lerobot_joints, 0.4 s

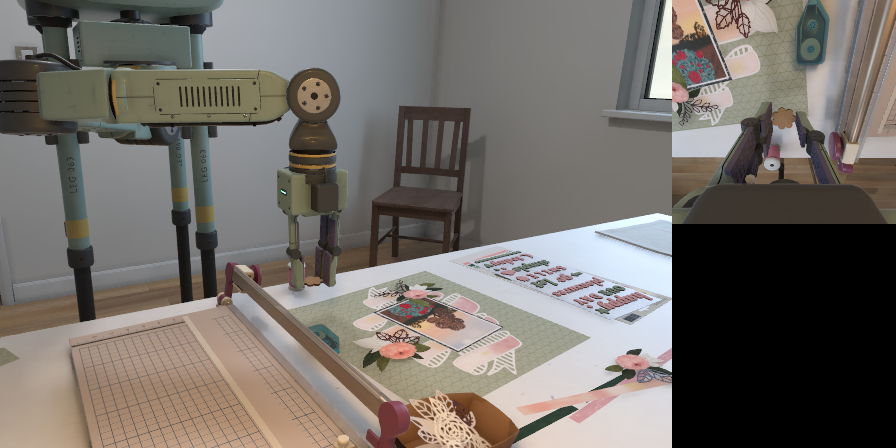R joints 37 98 -87 102 -81 91 -114, 710 130 815, -1 0 -100, 0 -100 0, 30. Torso joints 581. Camera 1336 -181 1085, -84 47 -27, 48 88 1
{"j1.pos": 36.5, "j2.pos": 97.7, "j3.pos": -87.3, "j4.pos": 102.3, "j5.pos": -81.5, "j6.pos": 91.3, "j7.pos": -114.1, "grip.pos": 25, "t1.pos": 581.0}

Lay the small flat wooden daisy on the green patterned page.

{"j1.pos": 35.8, "j2.pos": 94.9, "j3.pos": -91.0, "j4.pos": 100.0, "j5.pos": -85.4, "j6.pos": 88.4, "j7.pos": -116.1, "grip.pos": 23, "t1.pos": 581.0}
